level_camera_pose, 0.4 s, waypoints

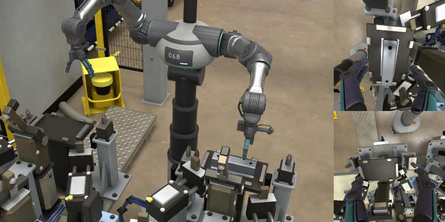R -302 749 1305, 0 100 0, 94 0 -33, 83, tips 0 -50 96, 8 49 97, -8 49 97. L 256 856 1020, 0 100 0, -33 0 -94, 68, tips 0 40 96, 8 -39 97, -8 -39 97. Camera 1931, 0 57 82, 100 -1 0
R424687576500600500594500467083t500500500i500500500m500500500 L564714505500600500467500406068t500500500i500500500m500500500

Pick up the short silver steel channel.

L564730506
